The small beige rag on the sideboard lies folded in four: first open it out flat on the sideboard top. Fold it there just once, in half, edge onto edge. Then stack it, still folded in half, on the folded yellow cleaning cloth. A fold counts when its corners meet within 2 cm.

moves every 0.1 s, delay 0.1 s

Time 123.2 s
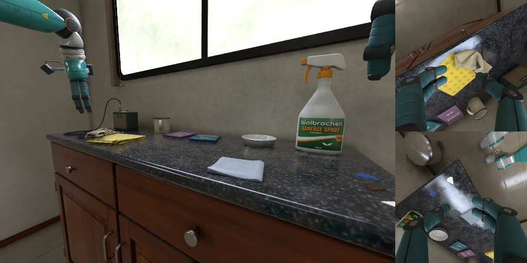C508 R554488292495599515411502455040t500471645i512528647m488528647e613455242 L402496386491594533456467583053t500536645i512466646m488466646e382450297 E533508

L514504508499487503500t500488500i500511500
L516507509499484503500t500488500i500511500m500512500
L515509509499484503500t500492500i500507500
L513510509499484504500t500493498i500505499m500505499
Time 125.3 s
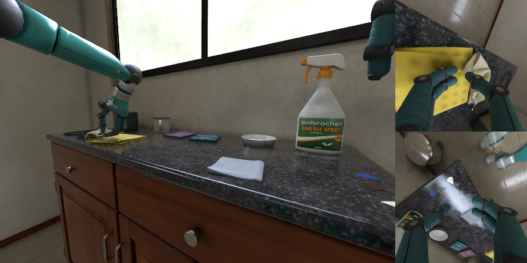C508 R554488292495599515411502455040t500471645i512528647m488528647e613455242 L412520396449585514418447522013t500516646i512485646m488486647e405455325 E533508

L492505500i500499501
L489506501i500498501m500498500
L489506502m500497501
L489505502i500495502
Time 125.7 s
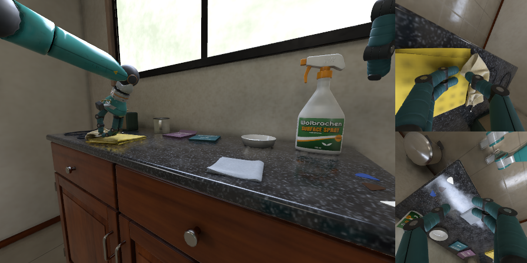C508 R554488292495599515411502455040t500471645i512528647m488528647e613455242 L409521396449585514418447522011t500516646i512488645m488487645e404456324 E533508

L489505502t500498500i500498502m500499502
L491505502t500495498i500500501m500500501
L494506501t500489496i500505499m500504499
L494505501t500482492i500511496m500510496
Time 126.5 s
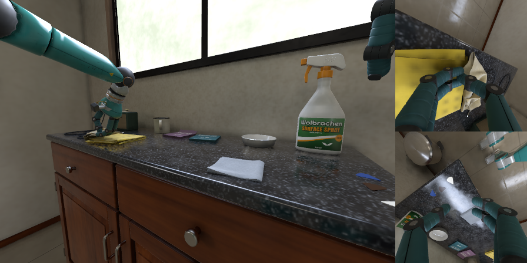C508 R554488292495599515411502455040t500471645i512528647m488528647e613455242 L405522397449585514418447522000t500500640i512497643m488497643e403456324 E533508

Lt500485491m500513494
Li500514493
Lt500484490
L500498500m500513493
L501494500
L502488500i500514493
L503483499
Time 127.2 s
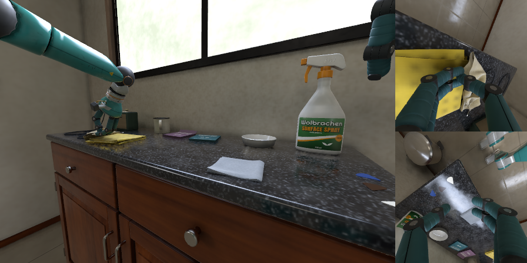C508 R554488292495599515411502455040t500471645i512528647m488528647e613455242 L405521397449585514418447522000t500500640i512497643m488497643e403456323 E533508

L504480499e500493498
L504480499m500514493e501493499
L503487499
Lt500505505i500499503m500498504
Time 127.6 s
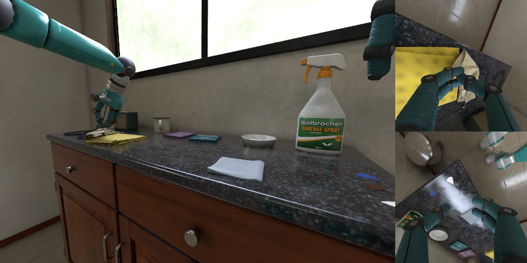C508 R554488292495599515411502455040t500471645i512528647m488528647e613455242 L407513397449585514418447522000t500500640i512498644m488497643e403453323 E533508

L500500500i500498503
Lt500504502i500498501m500498501
Lt500490495i500510496m500509496
Lt500493497i500507497m500506497
Lt500500501i500502500m500501500
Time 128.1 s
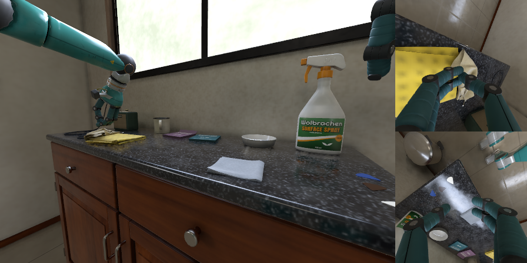C508 R554488292495599515411502455040t500471645i512528647m488528647e613455242 L407512396449585514418447522000t500502643i512497646m488497645e403453323 E533508

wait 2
Li500501500
Lt500500499
L500500499t500501500i500501499m500501500
Lt500500499
L500500500t500499500
Li500501499m500502499
Lm500501499
L502500499t500506501i500495500m500495500
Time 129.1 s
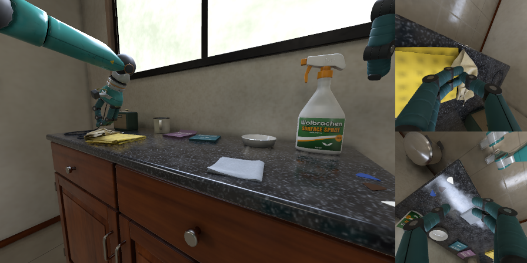C508 R554488292495599515411502455040t500471645i512528647m488528647e613455242 L407512396449585514418447522000t500504644i512496646m488496646e403453323 E533508

L504500498t500516501i500485501m500486501
L505500499t500520501i500483501m500481501
L504501499t500516500i500484500m500484500
L504501499
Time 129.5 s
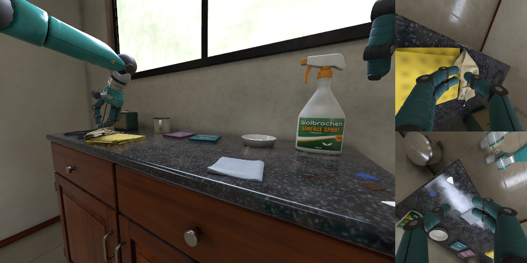C508 R554488292495599515411502455040t500471645i512528647m488528647e613455242 L408512396449585514418447522015t500517645i512485647m488485647e403453323 E533508

L503501499m500496500
L503501499
L502501499
L502501500
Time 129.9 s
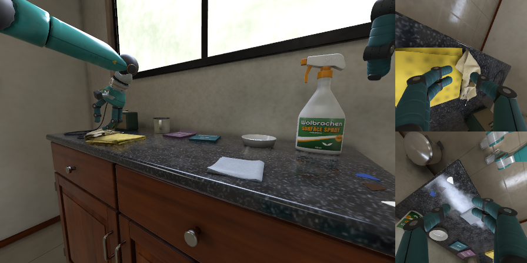C508 R554488292495599515411502455040t500471645i512528647m488528647e613455242 L410513395449585514418447522033t500526645i512476646m488476647e403453323 E533508

L501502500
hold
L500500500
hold
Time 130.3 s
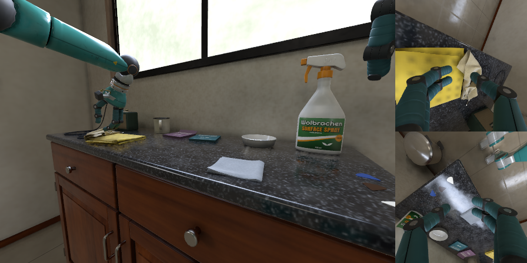C508 R554488292495599515411502455040t500471645i512528647m488528647e613455242 L410513395449585514418447522033t500526645i512475646m488475647e404453323 E533508

hold
L495509500500498499500m500501500
L491517500500496498500t500497499i500503499m500504499
L490518500t500501500i500499500m500501500
L491514501t500497500i500502500m500503500
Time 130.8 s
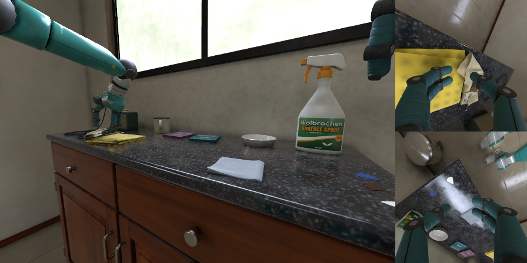C508 R554488292495599515411502455040t500471645i512528647m488528647e613455242 L408518395450586512416448519030t500525645i512476646m488477646e403454323 E533508

L491510502t500500501i500500501m500499500
L490509502m500497500
L489508502i500496502m500495501
L488507502499500501500i500493502m500493502
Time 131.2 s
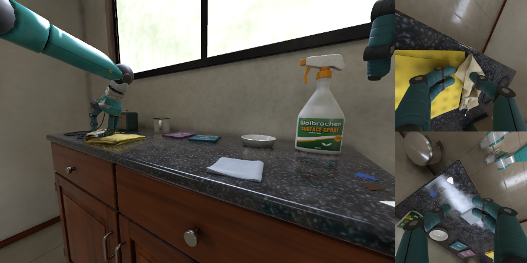C508 R554488292495599515411502455040t500471645i512528647m488528647e613455242 L405520396451586512416449519026t500525645i512482645m488481645e403455323 E533508

L487507502i500491503m500492503
L488507502i500491503m500491503
L487507502i500490503m500491503
L487507502i500490503m500491503
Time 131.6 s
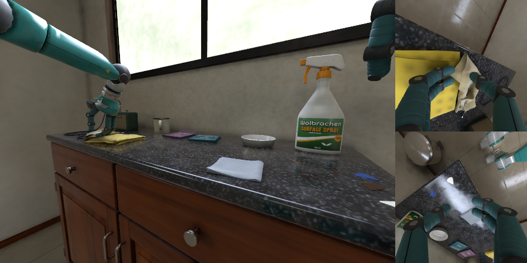C508 R554488292495599515411502455040t500471645i512528647m488528647e613455242 L402520397451586512416450519028t500525646i512480645m488479645e402455323 E533508

Li500490503m500491503
Li500490503m500491503
L494508501i500490503m500491503
Li500490503m500491503
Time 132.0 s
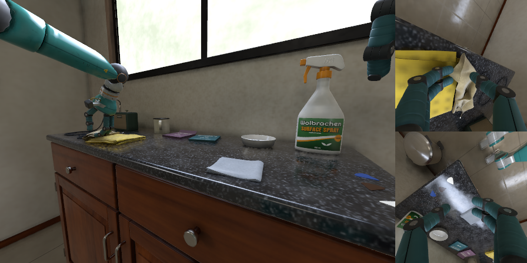C508 R554488292495599515411502455040t500471645i512528647m488528647e613455242 L400520397451586512416450519030t500525646i512478646m488478646e402455323 E533508

L496508501i500490503m500491503
L499502500i500490503
L502495499m500491503
L504486499498503499500
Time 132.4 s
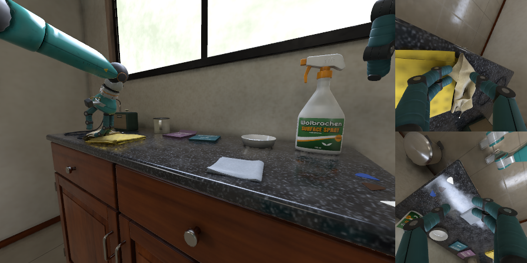C508 R554488292495599515411502455040t500471645i512528647m488528647e613455242 L400519397451586512416449519033t500525646i512475647m488475647e402455322 E533508

L503478500496506497500m500495501
L499480506496509495500i500504499m500504499
L495487513496512492500i500507498m500507498
L494491517497514491500i500507498
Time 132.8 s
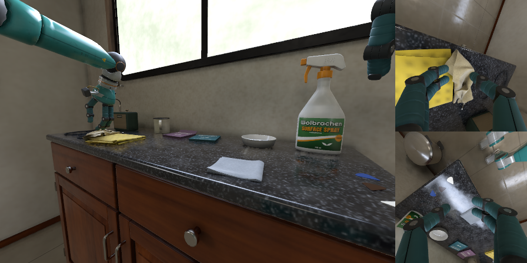C508 R554488292495599515411502455040t500471645i512528647m488528647e613455242 L401511399457590512416456531037t500525646i512470648m488471648e401453322 E533508

L494492516497515492500
L494494516498515492500m500502499
L493496517498515491500i500501500
L492498517499516492500
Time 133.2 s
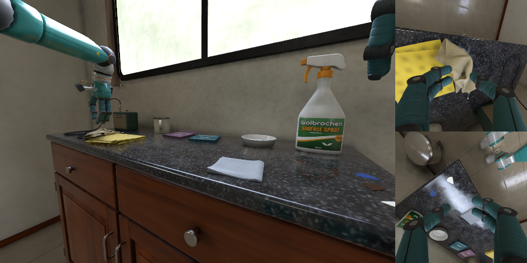C508 R554488292495599515411502455040t500471645i512528647m488528647e613455242 L398508406473595516420469551032t500525646i512475647m488476647e403453323 E533508

L492499517500516492500
L492500517500515492500
L492501516501514493500
L495501510501509496500
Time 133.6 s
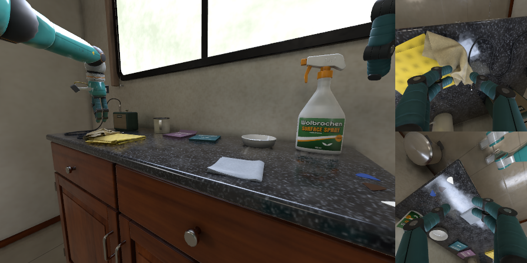C508 R554488292495599515411502455040t500471645i512528647m488528647e613455242 L395508414489598519430479569031t500525646i512476647m488476647e409456328 E533508

hold
hold
hold
L498513501
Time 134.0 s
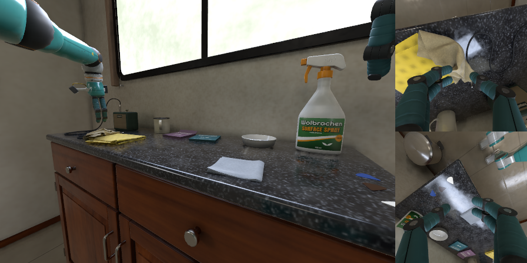C508 R554488292495599515411502455040t500471645i512528647m488528647e613455242 L395508415493598520434480572031t500525646i512476647m488476647e414458331 E533508

L497525502
L498526502
L499519501
L500514500
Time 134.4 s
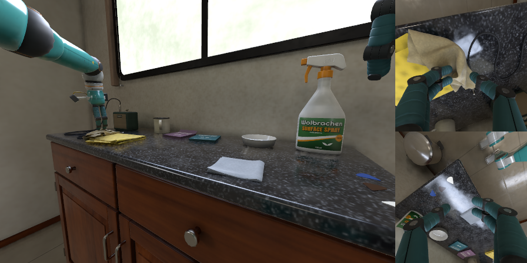C508 R554488292495599515411502455040t500471645i512528647m488528647e613455241 L394517416493598520434480572031t500525646i512476647m488476647e414462331 E533508

L500510500t500499500i500501500
L500507500t500495499i500504499m500504499
L500505500t500496500i500504500m500503500
L499503500t500496500i500504500m500504500
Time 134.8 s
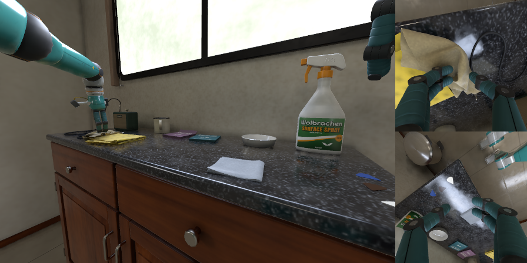C508 R554488292495599515411502455040t500471645i512528647m488528647e613455242 L394521416493598520434480572027t500522645i512478646m488478646e413464331 E533508

L500503500t500493498i500505499m500505499
L500503500t500497500i500503500m500502500
L500502500t500497499i500503499m500502499
L500502500t500488496i500510497m500509497
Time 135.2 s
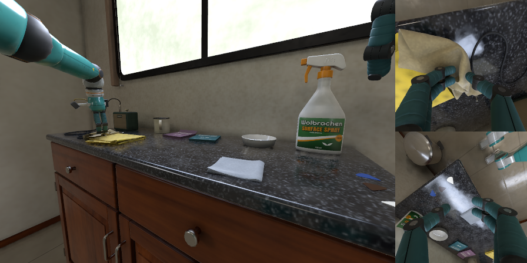C508 R554488292495599515411502455040t500471645i512528647m488528647e613455242 L394522416493598520434480572018t500517645i512482646m488482646e413464331 E533508

Lt500478489i500518493m500518493
Lt500477488i500519492m500519493
Li500514494m500514495
Lt500486493m500512496
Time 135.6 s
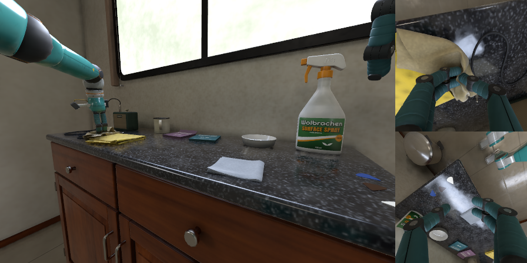C508 R554488292495599515411502455040t500471645i512528647m488528647e613455242 L394523416493598520434480572000t500504639i512492643m488493642e413465331 E533508

Li500514494m500512495
Lt500485492m500512495
Li500515493m500513494
Lt500484491
hold
L500497499501500500500m500514494
L501493499502500501500i500516493
L501486498
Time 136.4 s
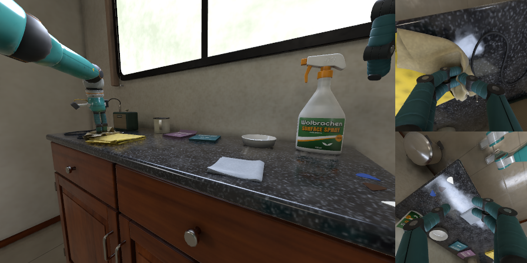C508 R554488292495599515411502455040t500471645i512528647m488528647e613455242 L394522416493598521434480572000t500503641i512492644m488493644e411464330 E533508

L502481497500500500500
L504476497499500499500t500483490i500516492m500515493
L505473496
L506472494499500499500
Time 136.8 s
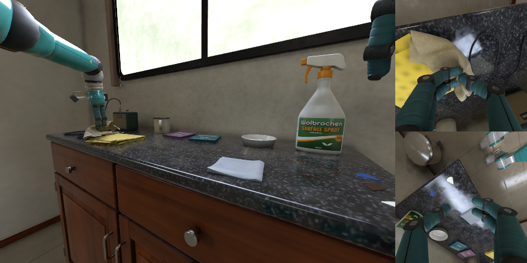C508 R554488292495599515411502455040t500471645i512528647m488528647e613455242 L395514415492597521434479572000t500504641i512492644m488493644e409460328 E533508

L505474493e497485495
L503484496
hold
hold
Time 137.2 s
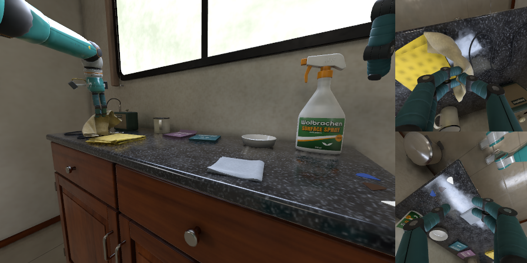C508 R554488292495599515411502455040t500471645i512528647m488528647e613455242 L397504413493598521434480572000t500504641i512492644m488493644e408454327 E533508

hold
hold
hold
hold
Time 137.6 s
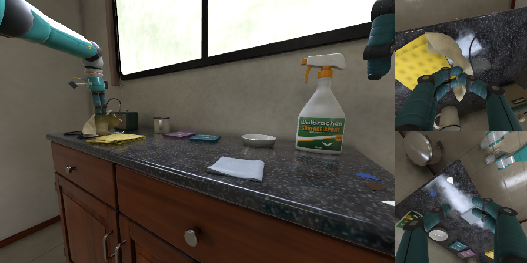C508 R554488292495599515411502455040t500471645i512528647m488528647e613455242 L397504413493598521433480572000t500504641i512492644m488493644e408454327 E533508

hold
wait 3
R493501507502498502500t500503500i500497500m500497500 L505483496499500499500
R486503514503496503500t500506499i500495499m500495499 L510467492498500497500
R483504517504496504500t500502500i500497500m500497500 L514462490498499496500i500517492
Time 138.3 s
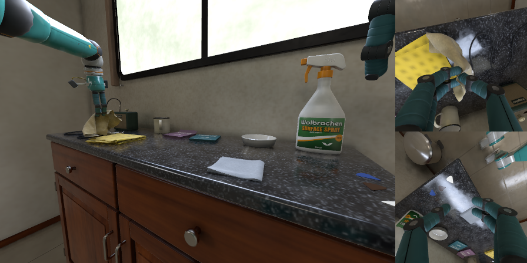C508 R553488293494598516411502454038t500472645i512527647m488527647e613456242 L398501412493598520433481572000t500504641i512492644m488493644e408453326 E533508

R483503518504496504500t500507499i500494499m500494499 L517464489498499496500
R483503517504495504500t500514496i500488497m500489497 L520467487498500497500
R483504517505495504500t500499500i500501500m500501500 L523469486498499497500
R483503517505496504500t500494502 L526472484498499496500
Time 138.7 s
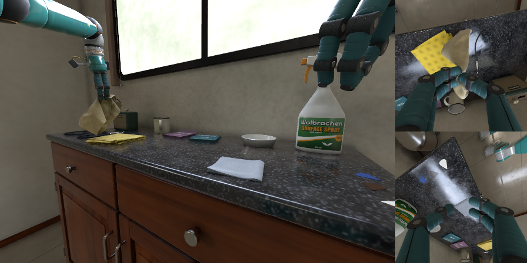C508 R545489301487597521415500448022t500481644i512520646m488520645e609458248 L405485407499598518432486572000t500504641i512493644m488493644e408448325 E533508

R483503517505496504500 L529476483498500496500
R483503517505496504500m500503501 L530480482498500496500
R483503517505496504500 L532483481498499496500
R483503517505496503500 L533486481498499496500
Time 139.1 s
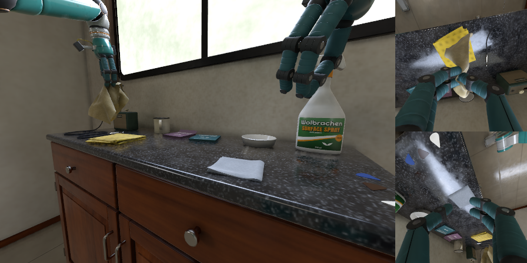C508 R537491309480594526418499442031t500475646i512524646m488524646e606462252 L417474399504599515431492572000t500504641i512493644m488494644e406445322 E533508

R483504516505495503500e492504508 L534489480498499496500
R483504517505495504500 L535492480498499496500
R483503517505496504500 L536493480498500496500
R483503517505496503500 L536495480498500496500
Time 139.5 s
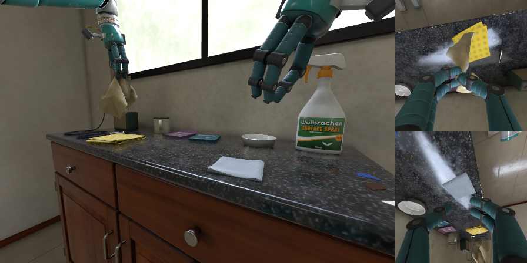C508 R530492317473591531423499437032t500475646i512524646m488524646e602464256 L432469391509599513429497570000t500504641i512493644m488494644e404445320 E533508

R483503517505496503500 L536498480497499496500
R484503517506497503500 L536500480497499496500
R483503517506496503500 L536501481498500496500e501497500
R483503517506496504500 L533502482498500496500e501495499
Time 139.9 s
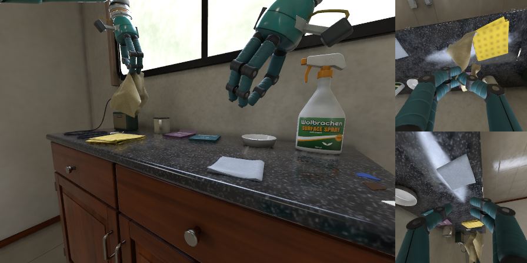C508 R522493324467587536426500432032t500475646i512524646m488524647e597467260 L448468382514598510428503570000t500504641i512493644m488494644e404444320 E533508

R483504517505496504500 L529503483498499497500e502498501
R484505516505496503500 L526503485498499497500
R484503517506497503500 L523503488499500497500
R483503517506497503500 L519502490499500498500
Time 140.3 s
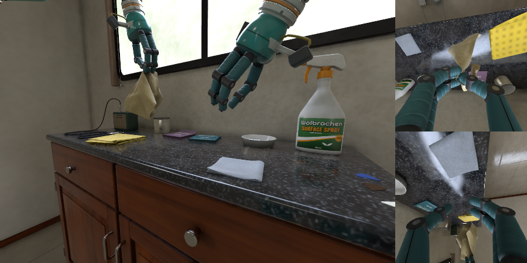C508 R515495332460582541431502428032t500475646i512524646m488524646e593471263 L462469374518598508428508569000t500504641i512493644m488494644e404444321 E533508

R483503517506496503500 L516502491499500498500
R483504517506496503500 L511502494
R484503516506497502500 L506501497499500499500
R490502509 L503500498
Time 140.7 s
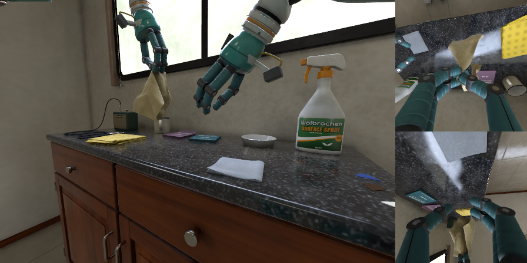C508 R507497340454577545435506424032t500475646i512524646m488524647e587474266 L469470370521598507428510569000t500504641i512493644m488494644e405444321 E533508

R497500503501500501500
hold
hold
hold
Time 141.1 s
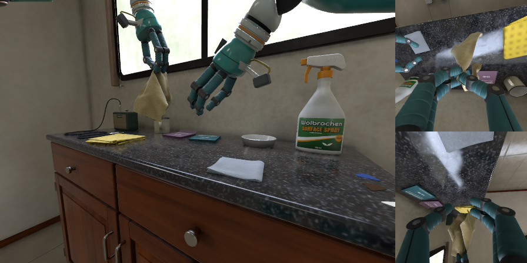C508 R504497342453575547436507424032t500475646i512524646m488524647e585475268 L470470370521598507428511569000t500504641i512493644m488494644e406444321 E533508

hold
hold
hold
hold
